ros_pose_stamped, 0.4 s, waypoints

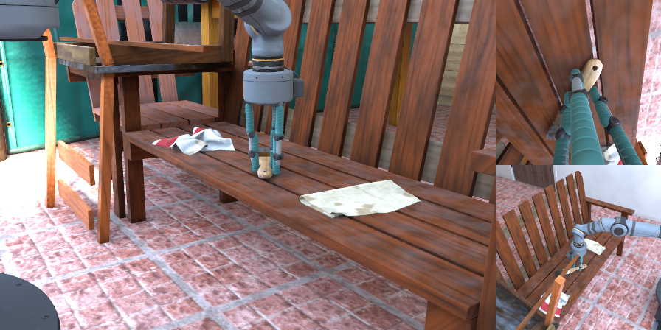R 674 299 317, 3 2 -100, -79 -61 -4, 39. Base. Camera 192 -597 599, 42 87 -27, 90 -43 1
pose: {position: {x: 0.6738, y: 0.2991, z: 0.3167}, orientation: {x: -0.897, y: 0.443, z: -0.012, w: 0.015}}
gripper: {position: 0.0395}
base: {forward: 0.0000, left: 0.0000, turn_left: 0.000}

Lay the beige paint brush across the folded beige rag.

pose: {position: {x: 0.6735, y: 0.2981, z: 0.3222}, orientation: {x: -0.897, y: 0.443, z: -0.012, w: 0.014}}
gripper: {position: 0.0009}
